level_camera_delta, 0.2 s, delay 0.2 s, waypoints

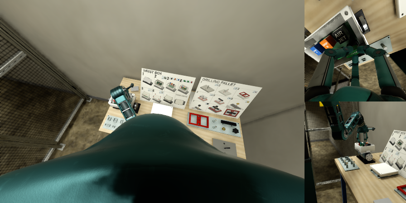R -200 694 351, 1 100 0, 28 0 -96, 13, tips 0 -15 152, 12 7 151, -14 8 151. Base. Camera 853, 0 89 45, 100 0 0

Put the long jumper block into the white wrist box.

R502519500501500501501t500524485i472484478m529480476
